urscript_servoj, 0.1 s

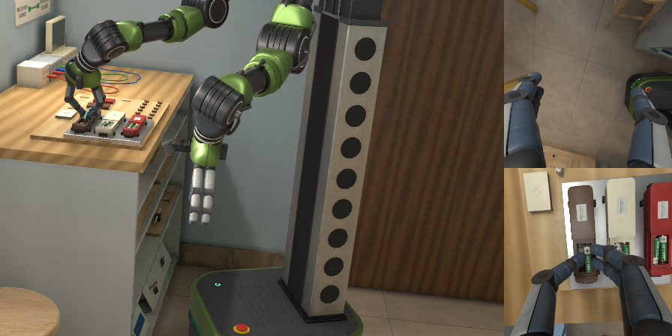R joints -33 31 54 -44 -77 -129, 593 -12 867, -13 -35 -93, -94 33 1, 5, tips 0 -11 145, 12 11 146, -12 11 146. L joints 51 27 60 23 -115 33, 440 592 846, 10 7 -99, -16 -98 -9, 126, tips 0 75 145, 12 -74 147, -12 -74 147. Torso joints 701. Base. Camera 800 1916 1413, -31 -89 -33, -95 30 10
servoj([-0.5757, 0.5425, 0.9494, -0.7647, -1.3444, -2.2504]) # right
rq_move(245) # right
set_thumb([0.000, -0.011, 0.145]) # right
set_index([0.012, 0.011, 0.146]) # right
set_middle([-0.012, 0.011, 0.146]) # right
servoj([0.8849, 0.4788, 1.0505, 0.3942, -2.0121, 0.5715]) # left
rq_move(0) # left
set_thumb([0.000, 0.075, 0.145]) # left
set_index([0.012, -0.074, 0.147]) # left
set_middle([-0.012, -0.074, 0.147]) # left
set_torso([0.701])
set_base([0.000, 0.000, 0.0000])

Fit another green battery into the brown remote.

servoj([-0.5767, 0.5496, 0.9183, -0.7716, -1.3311, -2.2308]) # right
rq_move(255) # right
set_thumb([0.000, -0.002, 0.141]) # right
set_index([0.012, 0.004, 0.144]) # right
set_middle([-0.012, 0.003, 0.143]) # right
servoj([0.8849, 0.4782, 1.0518, 0.3943, -2.0126, 0.5717]) # left
set_base([0.000, 0.000, -0.0003])
